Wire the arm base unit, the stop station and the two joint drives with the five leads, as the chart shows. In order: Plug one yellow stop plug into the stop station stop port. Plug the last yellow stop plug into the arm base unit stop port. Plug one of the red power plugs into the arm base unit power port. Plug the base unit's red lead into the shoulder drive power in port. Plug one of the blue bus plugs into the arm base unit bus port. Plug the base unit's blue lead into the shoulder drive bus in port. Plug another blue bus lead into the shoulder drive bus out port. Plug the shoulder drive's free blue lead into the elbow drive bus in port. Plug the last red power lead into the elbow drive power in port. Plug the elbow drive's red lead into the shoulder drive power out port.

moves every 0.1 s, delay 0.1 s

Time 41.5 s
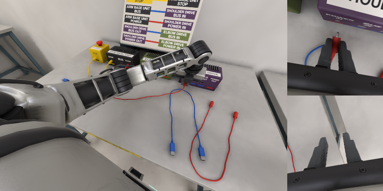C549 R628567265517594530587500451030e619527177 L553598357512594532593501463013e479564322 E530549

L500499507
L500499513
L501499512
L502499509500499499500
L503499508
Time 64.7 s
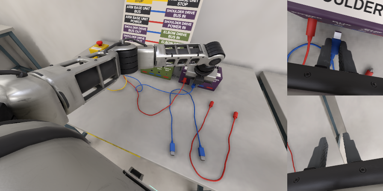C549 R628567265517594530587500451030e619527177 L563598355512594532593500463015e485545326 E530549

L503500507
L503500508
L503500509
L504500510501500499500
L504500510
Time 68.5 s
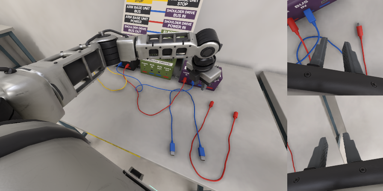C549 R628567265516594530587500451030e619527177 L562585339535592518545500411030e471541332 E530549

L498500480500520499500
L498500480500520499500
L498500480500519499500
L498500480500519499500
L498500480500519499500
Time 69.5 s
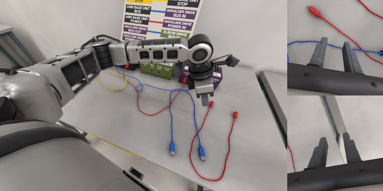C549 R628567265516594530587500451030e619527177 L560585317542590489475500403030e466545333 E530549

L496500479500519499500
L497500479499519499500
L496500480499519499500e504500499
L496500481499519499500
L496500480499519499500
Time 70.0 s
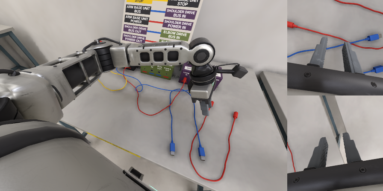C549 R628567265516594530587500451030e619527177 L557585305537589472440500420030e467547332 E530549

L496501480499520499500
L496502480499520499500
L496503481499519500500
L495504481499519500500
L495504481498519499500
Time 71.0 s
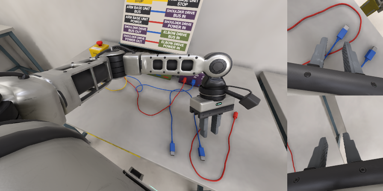C549 R628567265517594530587500451030e619527177 L553589286512587451403500476030e477551328 E530549

L495510485499519500500e514501494
L496509487499517500500
L497508490499513500500
L497506492499510500500
L498504496499507500500
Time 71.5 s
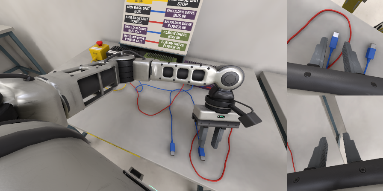C549 R628567265517594530587500451030e619527177 L551594278496585448400500508030e484553325 E530549

L499502498
hold
hold
L500512499
L499523499
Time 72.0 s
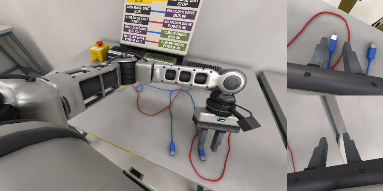C549 R628567265517594530587500451030e619527177 L550595277492585448401500515030e485553324 E530549

L499525498
L500520499
L500513499
L500508500
hold
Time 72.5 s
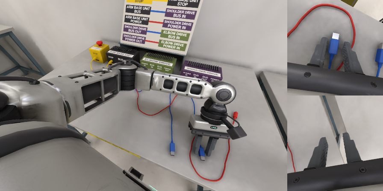C549 R628567265517594530587500451030e619527177 L550605276492585448401500515030e484559322 E530549

hold
L500501500501501500470
hold
L500501500500500500500
hold
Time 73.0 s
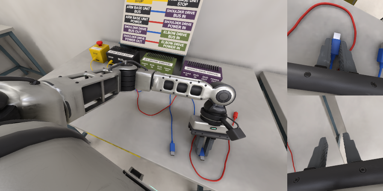C549 R628567265517594530587500451030e619527177 L550606276492585449401500515015e484559322 E530549

L500499501
L502493504500497500500
L504486509500494500500
L505484511500489500500
L505487510500484500500
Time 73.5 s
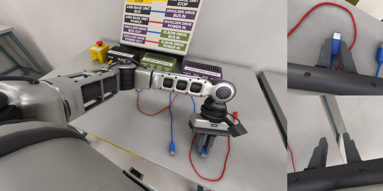C549 R628567265516594530587500451030e619527177 L551602279495585448400500509015e483557324 E530549

L506490511500481500500e487495508
L507492513500481500500e487494508
L507493513500481500500
L507494513500481500500
L507495514500481500500
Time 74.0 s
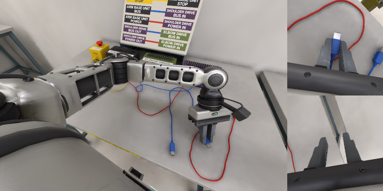C549 R628567265516594530587500451030e619527177 L554598285511585449402500478015e477555327 E530549

L507497515500481500500
L507498515500481500500
L507498516500481500500
L507498516500481500500
L507498516500481500500
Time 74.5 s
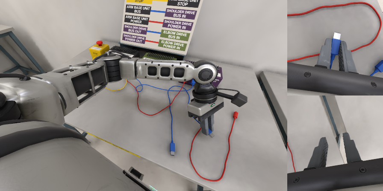C549 R628567265517594530587500451030e619527177 L558596292528585456416500446015e471555329 E530549

L507499516500481500500
L506500516500481500500
L506500516500480500500
L506500517500480500500e494495503
L506500517500481500500e495497502
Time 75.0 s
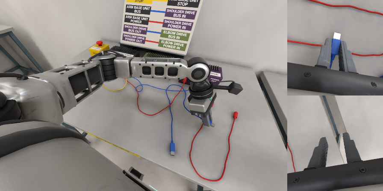C549 R628567265517594530587500451030e619527177 L561595301542585469441500419015e467555330 E530549

L506500517500481499500e497499501
L506500516500481500500
L506500517501481500500
L505500517501481500500
L505500517500481500500
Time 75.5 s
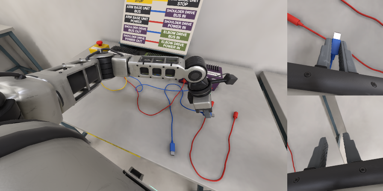C549 R628567265516594530587500451030e619527177 L564595310550585486473500404015e466553330 E530549

L505500517500481500500
L505500517500481500500
L505500517500481500500
L505500517500481500500
L504500517500480500500
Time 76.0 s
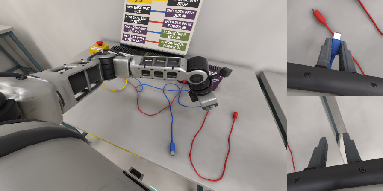C549 R628567265517594530587500451030e619527177 L567595319552585504507500400015e468554330 E530549

L504500517500480500500
L504500517500481500500
L504500517500481500500
L504500517501481500500
L503501516501481500500e512497497
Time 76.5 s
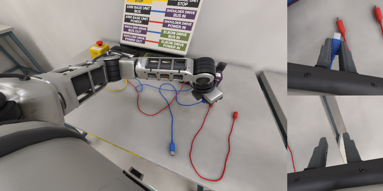C549 R628567265517594530587500451030e619527177 L569595329547585522542499409015e472555328 E530549

L503501516500481500500
L503500517500481500500
L503501516500481500500
L503501516500481500500
L503501516500481500500
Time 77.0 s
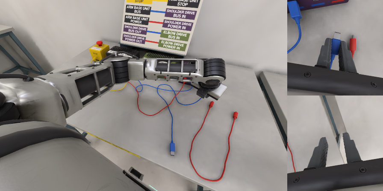C549 R628567265517594530587500451030e619527177 L571596337537585537571500430015e479554326 E530549

L503501516501481500500
L503502513501483500500
L502502511500485500500
L502502511500489500500
L502502510500493500500
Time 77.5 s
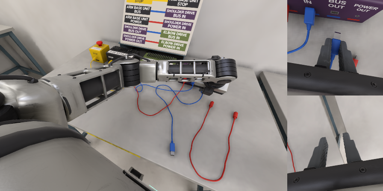C549 R628567265517594530587500451030e619527177 L572597345523585547590500456015e488554322 E530549

L503502508500496500500
L503501506
L502501503
hold
hold
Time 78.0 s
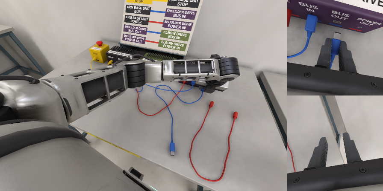C549 R628567265517594530587500451030e619527177 L573598349519585548593500463015e491554321 E530549

hold
L500500507
L500499513
L502499512500501499500
L502500508
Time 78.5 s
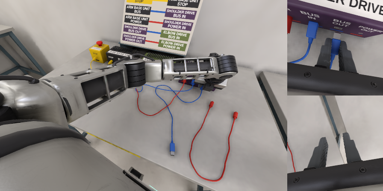C549 R628567265517594530587500451030e619527177 L574598352519585548593500463015e491553321 E530549

L502500507
L503500507
L503500508
L504500509
L504500510
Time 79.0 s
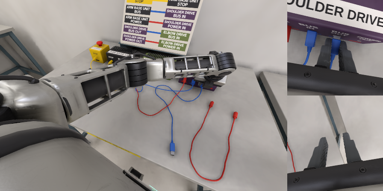C549 R628567265517594530587500451030e619527177 L575598356520586548593500462015e492552320 E530549

L504500511
L504500511
hold
L501500504
L500500500e497499503
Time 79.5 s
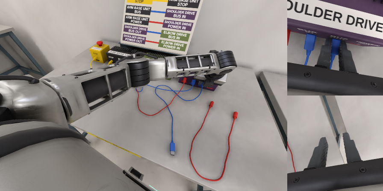C549 R628567265517594530587500451030e619527178 L576598357519586547593500462015e494552320 E530549

L499500499e497497504
L499500498e498499502
hold
L499500497
hold
hold
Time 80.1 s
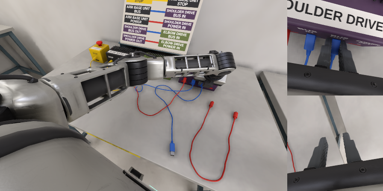C549 R628567265516594530587500451030e619527177 L575598356521585549593499462015e492551320 E530549

L500500500500500500500
hold
hold
hold
L499500499500500500515
hold
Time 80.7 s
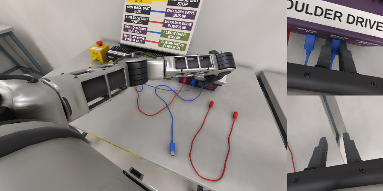C549 R628567265516594530587500451030e619527177 L575598357521585549593499462017e492551320 E530549

L500499500
hold
L500495498
L497485492499501501500
L495478488499504501500
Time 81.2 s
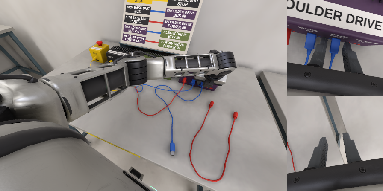C549 R628567265516594530587500451030e619527177 L575596356521585549592499462030e492551321 E530549

L494480486499511501500
L494486486499517501500
L494489486499519501500
L493491484499519501500
L491493483499519501500
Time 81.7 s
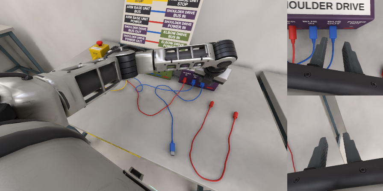C549 R628567265516594530587500451030e619527177 L572587347532586540578500437030e483549326 E530549

L490495483499519501500e480498509
L490497482498519501500
L491498482498520501500
L490500482499520501500
L489500482499519501500
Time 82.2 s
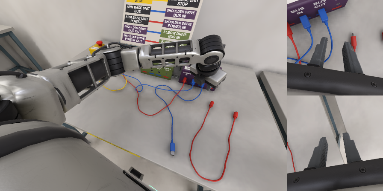C549 R628567265516594530587500451030e619527177 L567585339541587526554500416030e474549330 E530549

L489500482499519502500
L490500482500519502500
L489501481500519501500
L488501481499519501500
L488500482499519502500
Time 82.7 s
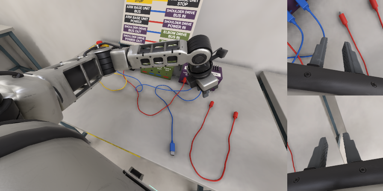C549 R628567265516594530587500451030e619527177 L561585328546588510521500402030e466550331 E530549

L489500482500519502500
L489500482500520501500
L488500482500520501500
L487500482500519502500e492496502
L487501482500519502500
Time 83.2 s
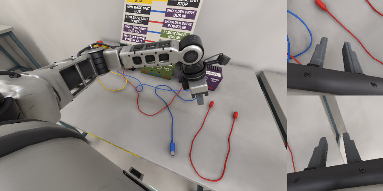C549 R628567265517594530587500451030e619527177 L555585319544590493485500401030e461551332 E530549

L488500482500519501500
L488500482500519501500
L487500482500519502500
L487501482500519502500
L487501483501520501500
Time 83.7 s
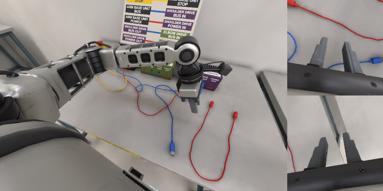C549 R628567265516594530587500451030e619527177 L548585309537591479451500413030e458550332 E530549

L487500483501520501500
L487500482501519501500
L487501482501519501500
L487502483501519501500
L487502483501519501500
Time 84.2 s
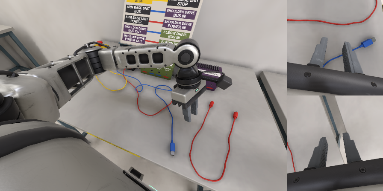C549 R628567265516594530587500451030e619527177 L541586300526592470424500435030e458550332 E530549

L487503483501519501500
L486504484501519501500
L487505484501520501500
L487506484501520501500
L487508485501519501500
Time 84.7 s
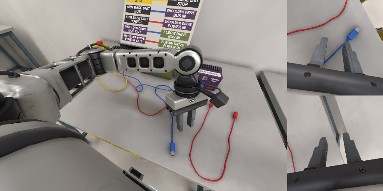C549 R628567265517594530587500451030e619527177 L534588291513593465406500467030e460551332 E530549

L488509486501519500500
L488510486501519500500
L489510487501518500500
L490509489501517500500e506500499
L492508491501514500500
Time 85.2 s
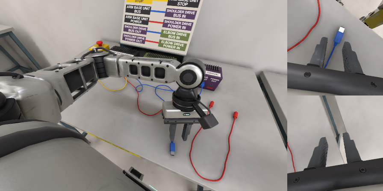C549 R628567265517594530587500451030e619527177 L528593283500593464400500501030e462553331 E530549

L494506494501510500500
L496505496501507500500
hold
hold
hold
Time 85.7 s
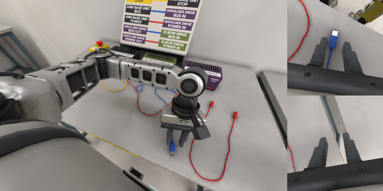C549 R628567265517594530587500451030e619527177 L525595281495594466401500515030e464553331 E530549

L500512499
L500523499
L499525499
L500519500
L499513500
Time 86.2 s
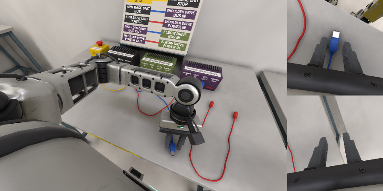C549 R628567265517594530587500451030e619527177 L525604280495594466401500515030e463558329 E530549

L500508500
hold
hold
L500500500500501500470
hold
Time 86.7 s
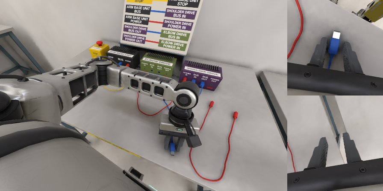C549 R628567265517594530587500451030e619527177 L525606281495594466401500515030e462559329 E530549

hold
hold
L500499501500499500500
L501491505500497500500
L501482509500495500500
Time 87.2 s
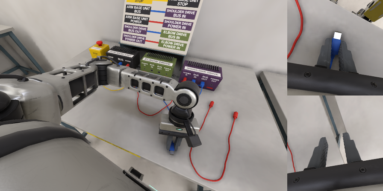C549 R628567265517594530587500451030e619527177 L525606281495594466401500515015e462559329 E530549

L500478508500489500500
L498479506500484500500
L498480508500481500500
L498482512500481500500
L498484515500481501500
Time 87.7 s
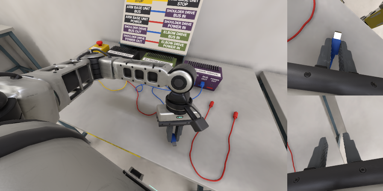C549 R628567265516594530587500451030e619527177 L525595286504594466401500489015e458554331 E530549

L498485517499481500500
L498488519500481500500
L497491521500481500500
L496493522500481500500
L496495522500481500500
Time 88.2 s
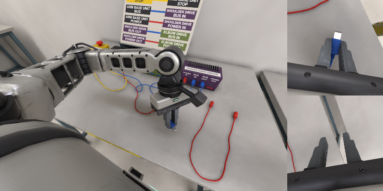C549 R628567265516594530587500451030e619527177 L523588295515594469411500455015e448551332 E530549

L496497522500481500500e481493499
L496498523500481500500
L496499524500481500500
L496500524500481500500
L495500523500481500500
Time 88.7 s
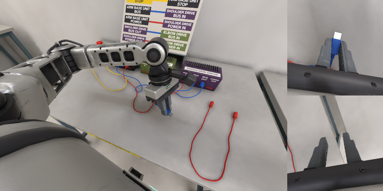C549 R628567265516594530587500451030e619527177 L521587309526594477434500425015e436548331 E530549

L495500523501480500500
L495501524500480501500
L496501524500481500500
L496500524500481500500
L495499524501481500500
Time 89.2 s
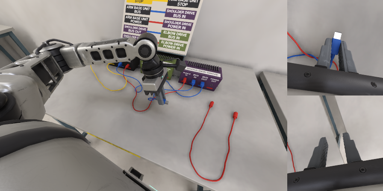C549 R628567265516594530587500451030e619527177 L519587320532594487462500408015e431547330 E530549

L495500524501481500500
L495500524500481500500
L494500524500481500500
L494500524500481500500
L495500523500481500500
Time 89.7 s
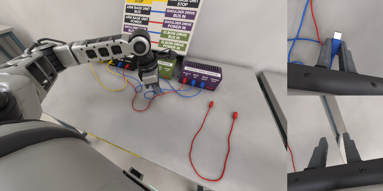C549 R628567265516594530587500451030e619527177 L516587333534594499497500400015e426546328 E530549

L495500524500481500500
L494500524500481500500
L494500524501480500500
L494500523501480500500e500495501
L494500523500481500500
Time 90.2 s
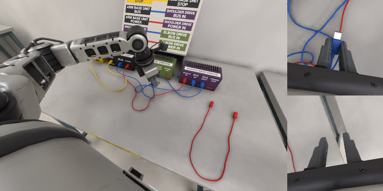C549 R628567265517594530587500451030e619527177 L513587346532594511532500405015e424546328 E530549

L494500524500481500500
L494502524500481500500
L495503524500481500500
L495504523500481500500
L495505523500481500500
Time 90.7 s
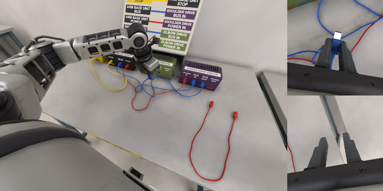C549 R628567265517594530587500451030e619527177 L510588358527594521563500423015e425545328 E530549

L496507522501481500500
L497510521501481500500
L499512520500481500500
L500512517500483500500
L501511513500485500500
